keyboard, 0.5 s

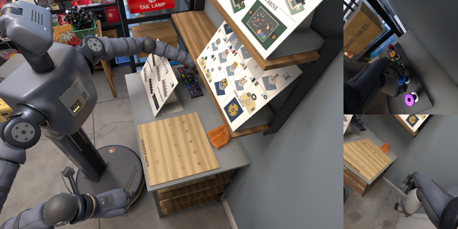R -177 730 164, 0 100 1, 93 0 38, 11, tips 17 28 107, 17 66 108, 6 43 74, -10 40 66, -21 39 60. L 144 1016 1011, 5 99 -13, 33 -14 -93, 29, tips 15 -25 124, 24 -69 125, 6 -69 125, -10 -40 66, -21 -39 59. Base. Camera 1082, -1 81 58, 100 1 0

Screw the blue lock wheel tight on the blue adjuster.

L> d1 e46 x23 thumb 2 -17 -4 index -1 8 -2 middle -1 9 -3 ring 0 0 -2 little -1 0 -1
